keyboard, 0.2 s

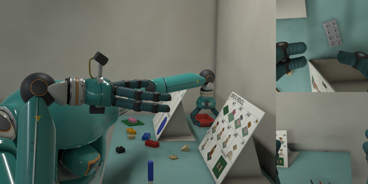R 29 137 778, 96 7 26, 25 12 -96, 126, tips 0 -75 146, 12 74 147, -12 74 147. L 310 456 1678, 0 99 11, 100 1 -10, 42, tips 0 30 130, 12 -29 131, -12 -29 130. Base. Camera 548, 0 17 99, 100 1 0

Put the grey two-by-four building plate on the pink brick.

L> d12 f9 w5 k2 q8
